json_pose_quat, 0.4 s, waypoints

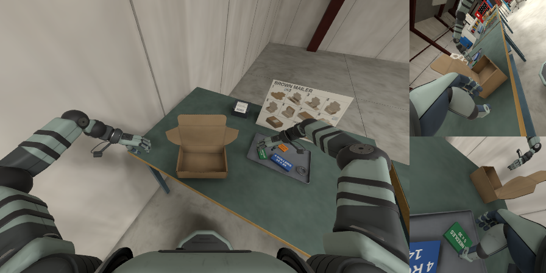R 564 -338 928, 17 0 -99, -1 100 -1, 64, tips 13 1 105, 18 77 106, 3 78 106, -11 78 102. L 483 287 1025, 1 -21 -98, -9 97 -21, 30, tips 13 -18 104, 18 -61 105, 4 -60 105, -11 -61 102. Base. Head 0 50. Camera 133 0 1557, 64 0 -77, 0 -100 0
{"right": {"position": [0.564, -0.338, 0.928], "rotation": [0.083, -0.006, 0.997, -0.002], "gripper": 0.064, "thumb": [0.013, 0.001, 0.105], "index": [0.018, 0.077, 0.106], "middle": [0.003, 0.078, 0.106], "ring": [-0.011, 0.078, 0.102]}, "left": {"position": [0.483, 0.287, 1.025], "rotation": [0.002, 0.047, -0.993, 0.104], "gripper": 0.030, "thumb": [0.013, -0.018, 0.104], "index": [0.018, -0.061, 0.105], "middle": [0.004, -0.060, 0.105], "ring": [-0.011, -0.061, 0.102]}, "base": [0.000, 0.000, 0.000], "head": [0.002, 0.873]}

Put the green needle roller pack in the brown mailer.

{"right": {"position": [0.572, -0.339, 0.910], "rotation": [0.083, -0.006, 0.997, -0.003], "gripper": 0.062, "thumb": [0.013, 0.005, 0.105], "index": [0.018, 0.076, 0.106], "middle": [0.003, 0.077, 0.105], "ring": [-0.011, 0.079, 0.102]}, "left": {"position": [0.482, 0.286, 1.025], "gripper": 0.031, "index": [0.018, -0.061, 0.106], "middle": [0.004, -0.061, 0.106], "ring": [-0.011, -0.062, 0.102]}, "head": [0.000, 0.872]}
